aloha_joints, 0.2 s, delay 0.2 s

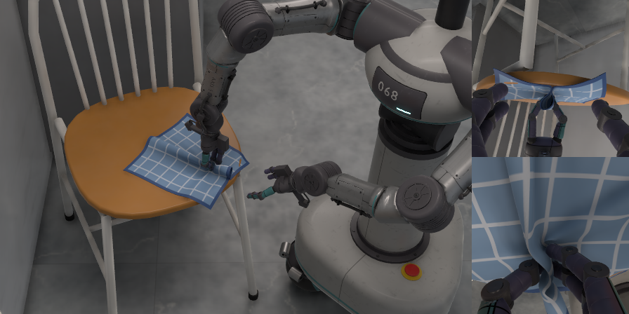R joints 109 18 -16 100 -130 16 -80, 283 -309 475, -1 5 -100, -99 -16 0, 0, tips 0 -7 96, 8 2 97, -8 2 97. L joints 56 -2 76 79 37 23 116, 261 -188 488, 14 -78 -61, 98 17 0, 61, tips 0 37 96, 8 -36 97, -8 -36 97. Torso joints 27. Camera 1103 512 1730, -51 -46 -73, -69 72 2
[0.984, -0.028, 1.323, 1.384, 0.648, 0.400, 2.017, 0.73, 0.000, 0.037, 0.096, 0.008, -0.036, 0.097, -0.008, -0.036, 0.097, 1.901, 0.306, -0.278, 1.739, -2.262, 0.274, -1.405, 0.00, 0.000, -0.007, 0.096, 0.008, 0.002, 0.097, -0.008, 0.002, 0.097, 0.027]

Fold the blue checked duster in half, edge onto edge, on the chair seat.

[1.013, -0.113, 1.265, 1.258, 0.747, 0.325, 1.975, 0.74, 0.000, 0.037, 0.096, 0.008, -0.036, 0.096, -0.008, -0.036, 0.096, 1.927, 0.332, -0.261, 1.757, -2.273, 0.378, -1.413, 0.00, 0.000, 0.006, 0.090, 0.008, -0.007, 0.093, -0.008, -0.008, 0.092, 0.027]
